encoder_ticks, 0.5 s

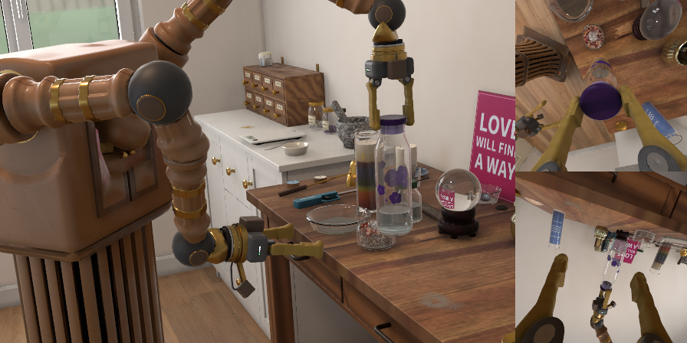R joints 101 -8 22 109 -31 75 -22, 455 77 129, 63 75 -17, -77 64 0, 100. L joints 138 11 -2 75 -6 -60 -56, 558 328 304, 2 -2 -100, 76 65 0, 56. Torso joints 430. Camera 950 -1051 591, -44 86 -26, 90 43 -8
3196,1954,2304,3287,1691,2901,1794,100,3617,2176,2026,2897,1978,1360,1414,56,430

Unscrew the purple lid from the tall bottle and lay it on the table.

3195,1962,2310,3289,1688,2897,1786,100,3633,2187,2199,2965,1837,1352,935,47,429
